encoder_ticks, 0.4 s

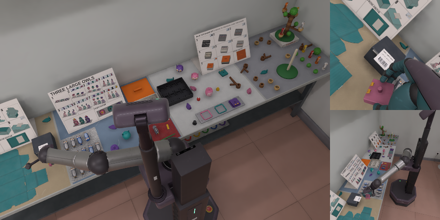R joints -83 73 -46 53 17 42 52, 442 605 116, 0 -1 -100, 98 19 -1, 44, tips 15 17 124, 24 73 125, 6 78 125, -10 43 56, -22 42 51. Torso joints 685. Base. Camera -496 266 1526, 54 -22 -81, -44 -90 -5
1106,2878,1527,2649,2239,2520,2639,44,15,17,124,24,73,125,6,78,125,-10,43,56,-22,42,51,685,0,0,2048

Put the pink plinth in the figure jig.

1104,2876,1527,2653,2239,2519,2639,29,15,38,120,23,67,124,6,65,122,-10,44,55,-21,41,51,685,-14,-66,2046
